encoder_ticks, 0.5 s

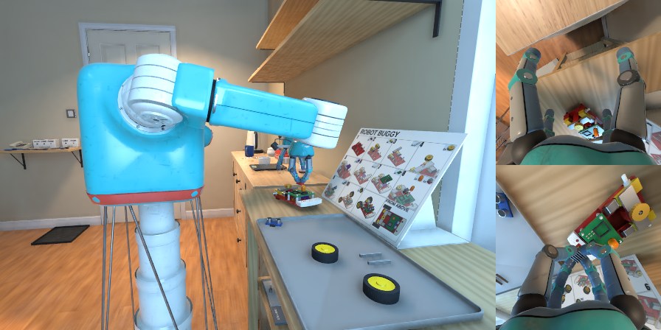R joints 79 20 -63 82 77 -97 62, 456 -9 917, -1 0 -100, 98 22 -1, 10, tips 0 -11 122, 12 0 123, 0 12 122, -13 0 123. L joints 76 49 -70 77 -92 87 58, 551 258 913, 0 0 -100, 96 27 0, 126, tips 0 73 123, 72 0 123, 0 -73 123, -72 0 123. Torso joints 430. Base. Camera 63 -761 1111, 27 95 -17, 96 -27 -1
2943,2271,1328,2984,2930,948,2754,10,0,-11,122,12,0,123,0,12,122,-13,0,123,2917,2611,1257,2926,996,3039,2712,126,0,73,123,72,0,123,0,-73,123,-72,0,123,430,0,0,2048

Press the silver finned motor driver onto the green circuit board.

2958,2161,1306,2840,2896,990,2728,0,0,8,110,-17,0,101,0,-16,102,17,0,101,2917,2610,1257,2925,996,3040,2712,126,0,73,123,72,0,123,0,-73,123,-73,0,123,430,0,0,2048
